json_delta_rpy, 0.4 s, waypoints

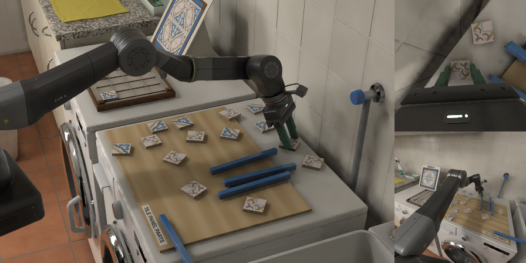R 843 -306 20, 18 -36 -91, -89 -46 0, 48. Base. Camera -176 -1273 928, 49 69 -54, 81 -59 -1

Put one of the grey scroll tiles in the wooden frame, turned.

{"arm": {"position": {"x": -6.6, "y": 14.7, "z": 38.4}, "rotation": {"roll": 0.0, "pitch": -0.1, "yaw": 0.8}, "grip": 0.34}}
